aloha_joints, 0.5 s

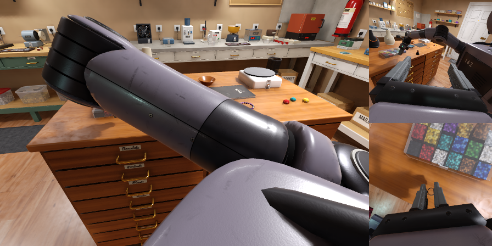R joints 114 -17 124 72 77 52 -40, 626 -378 57, 44 -8 -89, -20 -98 -1, 20. L joints 54 27 -12 97 -58 84 -37, 422 118 272, -16 -99 -7, -99 16 -2, 94. Torso joints 306. Camera 110 -72 370, 49 -68 -55, -81 -59 0
[0.950, 0.476, -0.215, 1.689, -1.021, 1.473, -0.650, 1.00, 1.989, -0.295, 2.172, 1.257, 1.340, 0.909, -0.704, 0.21, 0.306]

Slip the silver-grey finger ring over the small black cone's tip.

[0.951, 0.476, -0.216, 1.689, -1.021, 1.473, -0.649, 1.00, 2.142, -0.291, 2.107, 1.565, 1.330, 0.938, -0.798, 0.00, 0.306]
